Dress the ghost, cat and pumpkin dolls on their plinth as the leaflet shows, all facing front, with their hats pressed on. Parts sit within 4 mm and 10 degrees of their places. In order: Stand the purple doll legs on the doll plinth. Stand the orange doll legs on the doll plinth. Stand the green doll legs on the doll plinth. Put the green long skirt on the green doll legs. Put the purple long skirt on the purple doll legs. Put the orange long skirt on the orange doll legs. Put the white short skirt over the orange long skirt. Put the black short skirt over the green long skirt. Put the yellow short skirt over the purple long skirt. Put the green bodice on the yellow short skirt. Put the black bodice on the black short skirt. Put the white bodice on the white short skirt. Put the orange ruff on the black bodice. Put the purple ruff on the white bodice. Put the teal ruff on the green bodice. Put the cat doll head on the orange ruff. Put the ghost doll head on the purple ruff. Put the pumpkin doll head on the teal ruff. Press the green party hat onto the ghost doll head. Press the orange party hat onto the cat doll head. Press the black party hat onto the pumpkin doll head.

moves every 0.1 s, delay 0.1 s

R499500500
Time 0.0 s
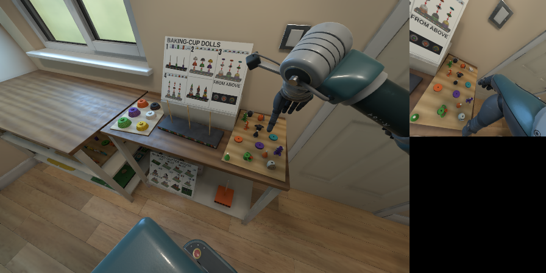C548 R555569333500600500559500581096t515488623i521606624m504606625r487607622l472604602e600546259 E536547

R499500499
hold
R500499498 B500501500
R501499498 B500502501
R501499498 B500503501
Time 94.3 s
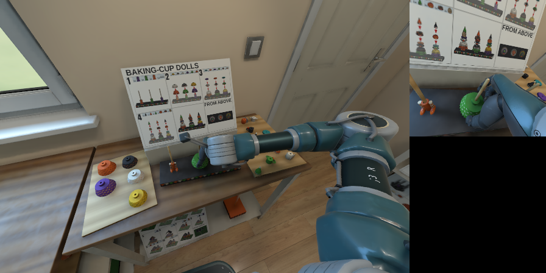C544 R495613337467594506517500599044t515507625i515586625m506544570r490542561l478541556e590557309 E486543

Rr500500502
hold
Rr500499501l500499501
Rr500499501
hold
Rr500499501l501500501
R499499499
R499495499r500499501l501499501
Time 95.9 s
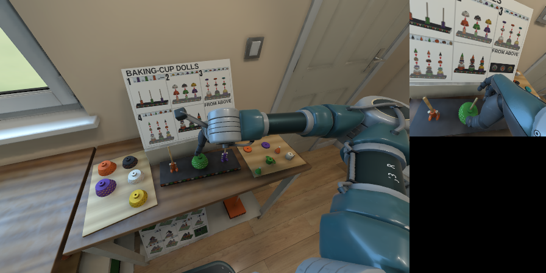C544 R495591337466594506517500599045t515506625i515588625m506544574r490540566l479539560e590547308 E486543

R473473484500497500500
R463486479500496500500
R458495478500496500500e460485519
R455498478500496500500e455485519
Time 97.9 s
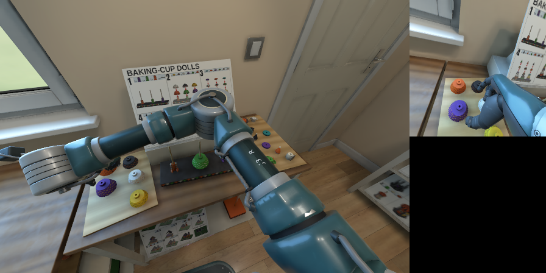C544 R413601312467594503508500600045t515505625i515588625m506544574r490540566l479539560e503550317 E486543

R484527499
R490524500
R495522499e498536497
R498518499e502538498
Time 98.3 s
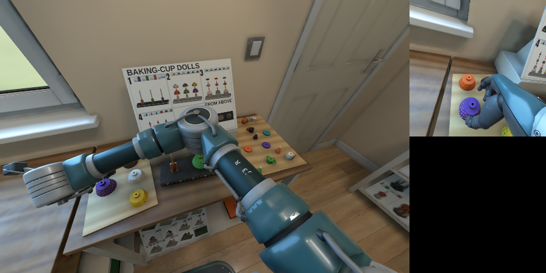C544 R405613312466594503508500600045t515505625i515588625m506544574r490540566l479539560e497558314 E486543

R501516500e502525498
R501510500e502512500
R501506499
hold
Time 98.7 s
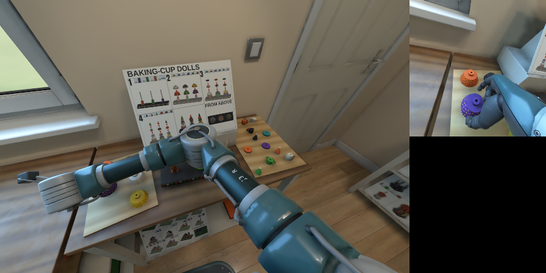C544 R405620312466594503508500600045t515505625i515588625m506544574r490540566l479539560e497570313 E486543

hold
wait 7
R501500500
hold
hold
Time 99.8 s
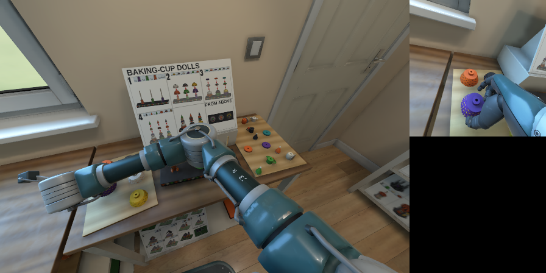C544 R405620312466594503509500600045t515505625i515588625m506544574r490540566l479539560e497570313 E486543

hold
R501501499i500498500
R502503500t500504500i500494500m500500498r500500498l500500498
R502505500t500499500i500499500m500500501r500501500l500501500
R502505500t500505500i500496500m500500499r500500499l500500499
R501504500t499500500i500502500m500500501r500500501l500500501
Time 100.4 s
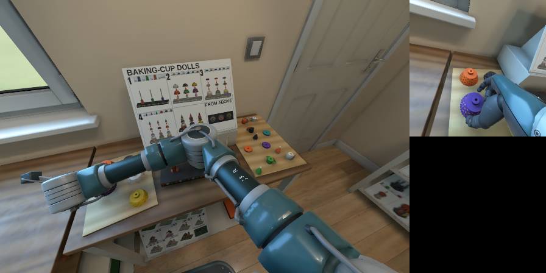C544 R405621312466594503508500600042t515507625i515584625m506544573r490540565l479539559e498570314 E486543

Ri500502500
Rt500499500
Rt500501500i500497500
Rt500503500i500495500
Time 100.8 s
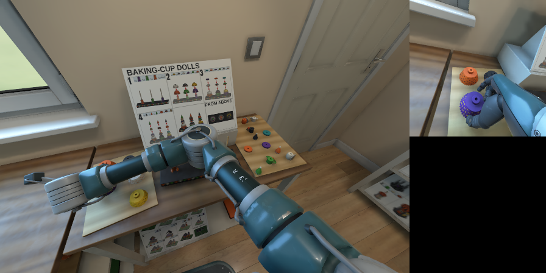C544 R406622312466594503509500600042t515508625i515586625m506544574r490540566l479539560e498571314 E486543

Rt500503500i500495500
Rt500503500i500495500
Rt500503500i500495500
Rt500503500i500499500
Ri500497500
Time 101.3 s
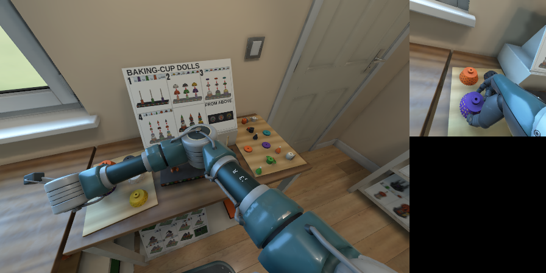C544 R406622312466594503508500600036t515511625i515580626m506544574r490540566l479539560e498571314 E486543

Rt501504499i501495499m500500497r500500497l500500497
Rl501500497
Rt500506500i500493500m500500497r500500497
Rt500507500i500494500m500500497r500500497l501500498
Rm500500497l500500498
Rm500500497r500501498
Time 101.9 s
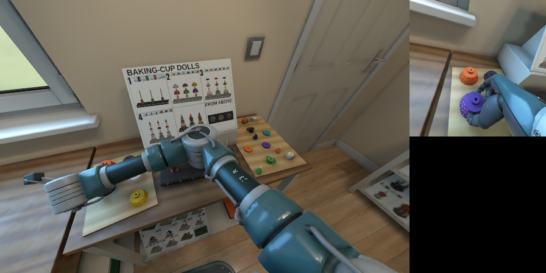C544 R406622312466594503508500600035t515511624i515578626m506544570r490540562l479539556e498571314 E486543

hold
Rm500500498r500501498l500501499
R501499499
R500495499
R500489498
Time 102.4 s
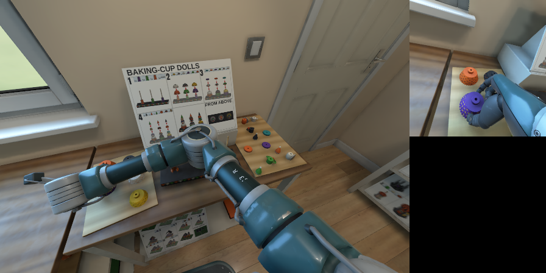C544 R406622312466594503508500600035t515511624i515578626m506544566r490541559l479540554e498571314 E486543

R500480498
R501471499
R503463500500501500500
R506459500
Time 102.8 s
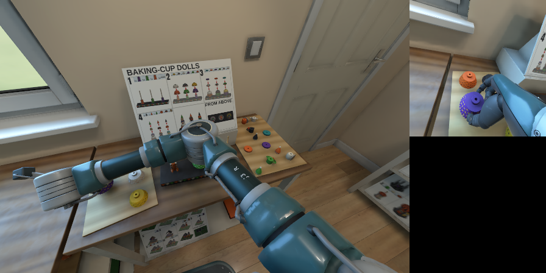C544 R406614312466594503508500600035t515511624i515578626m506544566r490541559l479540554e498566314 E486543

R516462500500501500500e511471508
R526467501500501500500e520468510
R533470501500502500500e527464511
R535472501e529470510
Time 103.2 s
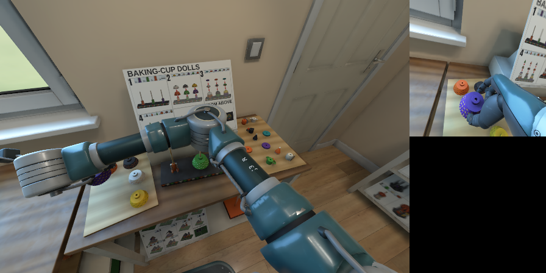C544 R412600312466594504510500599035t515511624i515578626m506544566r490541559l479540554e503556317 E486543

R535471501500501500500
R535470501500501500500e531475506
R535472502500502499500e532470503
R535473502e534467500
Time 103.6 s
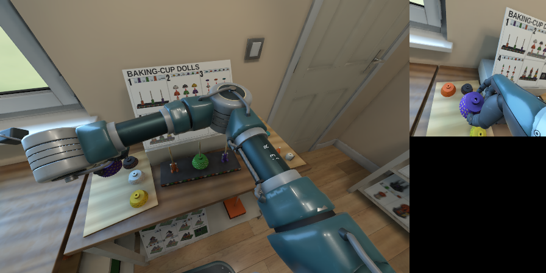C544 R427587313465594505512500599035t515511624i515578626m506544566r490541559l479540554e515543321 E486543

R537478504500501499500e538470500
R539484507500501500500e541481501
R541492511499502500500e544495503
R542498514
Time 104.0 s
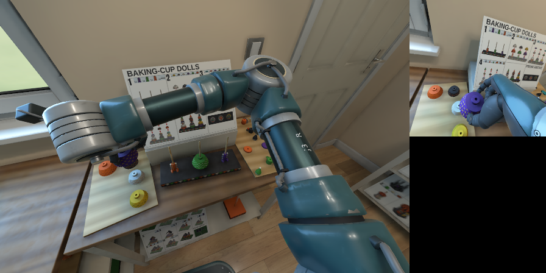C544 R443578316466594506514499599035t515511624i515578626m506544566r490541559l479540554e531532321 E486543

R542500515500502499500
R541499514
R540499513
R540499513500502500500
